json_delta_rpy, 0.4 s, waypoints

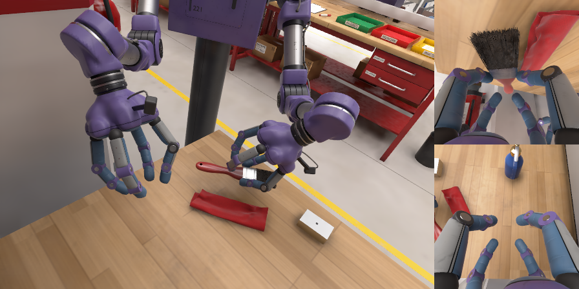R 808 11 1073, 35 46 -82, 31 -88 -36, 60, tips 0 -40 179, 40 0 179, 0 40 179, -40 0 179. L 624 200 995, -3 -59 -81, 72 55 -43, 49, tips 0 40 178, 43 -8 178, 0 -28 174, -30 0 174. Camera 1151 152 1506, -76 -3 -65, -18 97 16

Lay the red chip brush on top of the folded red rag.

{"right": {"rotation": {"roll": 0.1, "pitch": 0.0, "yaw": 0.0}, "thumb": {"thumb_x": 0.0, "thumb_y": 0.1, "thumb_z": 0.0}, "index": {"index_x": 0.5, "index_y": 0.0, "index_z": 0.1}, "middle": {"middle_x": -0.1, "middle_y": -0.1, "middle_z": 0.0}, "ring": {"ring_x": -0.7, "ring_y": 0.0, "ring_z": 0.1}}, "left": {"position": {"x": 64.3, "y": -9.2, "z": -8.1}, "rotation": {"roll": 0.3, "pitch": -0.4, "yaw": -4.6}, "grip": 0.17, "thumb": {"thumb_x": 0.0, "thumb_y": -8.8, "thumb_z": -3.1}, "index": {"index_x": -13.3, "index_y": 7.9, "index_z": -4.5}, "middle": {"middle_x": 0.0, "middle_y": 0.4, "middle_z": -0.6}, "ring": {"ring_x": 0.3, "ring_y": 0.0, "ring_z": -0.5}}}
